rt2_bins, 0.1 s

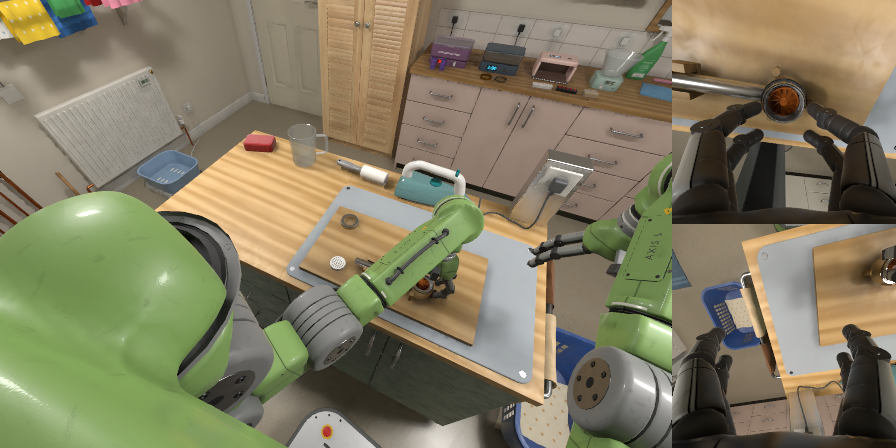R 610 -169 235, 1 1 -100, 0 100 1, 126, tips 18 -74 147, 18 74 147, -18 74 147, -18 -74 147. L 503 71 89, 0 0 -100, 31 -95 0, 50, tips 18 33 147, 18 -33 147, -18 -33 146, -18 32 147. Base. Camera 96 46 730, 52 39 -76, 60 -80 0

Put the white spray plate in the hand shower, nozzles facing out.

0 128 128 128 128 128 128 0 128 128 128 128 128 128 128 128 128 128 128 128 126 135 131 128 128 124 112 128 132 129 128 124 128 128 124 128 128 132 128 128 128 128
